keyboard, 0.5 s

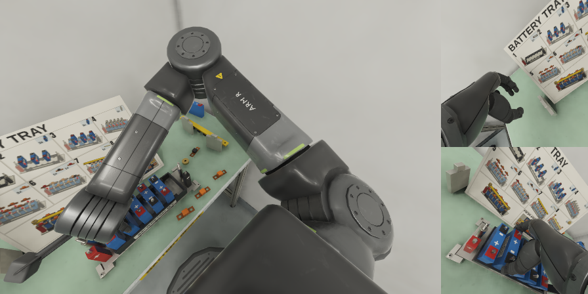R -262 440 135, 1 100 0, -76 1 65, 91, tips 15 -3 124, 24 103 125, 6 101 125, -10 43 55, -22 42 51. L -540 316 14, 0 100 0, 67 0 -75, 36, tips 15 -21 124, 24 -72 125, 6 -72 126, -10 -40 66, -21 -39 59. Base. Head -42 45. Camera 532, 3 74 67, 100 -5 0

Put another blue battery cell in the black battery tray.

R> f1 w1 j1 x15
